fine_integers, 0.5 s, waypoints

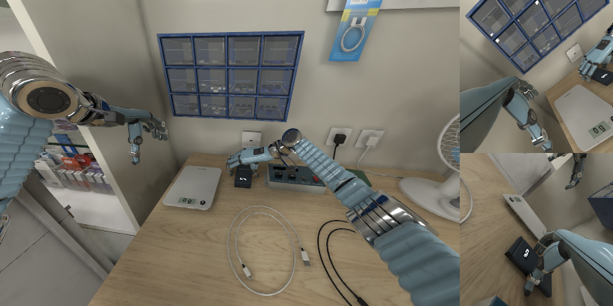R 669 30 17, 23 2 -97, 0 100 2, 90, tips 16 36 127, 25 142 127, 6 142 128, -11 143 122, -27 145 106. L 513 299 214, 0 0 -100, -100 0 0, 108, tips 16 -23 126, 25 -155 127, 6 -155 127, -11 -156 122, -28 -156 103. Camera 164 14 433, 84 13 -53, 15 -99 0
66914,3000,1688,-21,29125,259,9020,1608,3571,12674,2452,14238,12683,645,14246,12752,-1133,14296,12245,-2724,14541,10577,51346,29891,21362,22203,-22212,-3,10800,1610,-2290,12636,2490,-15523,12732,648,-15514,12729,-1139,-15585,12245,-2799,-15571,10313

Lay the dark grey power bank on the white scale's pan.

66973,3031,1521,-34,29130,226,6609,1608,4771,12774,2459,12927,12759,645,13046,12752,-1133,13096,12245,-2724,13341,10577,51354,29904,21351,22208,-22215,-3,10800,1610,-2290,12636,2490,-15523,12732,648,-15514,12729,-1139,-15585,12245,-2799,-15571,10313
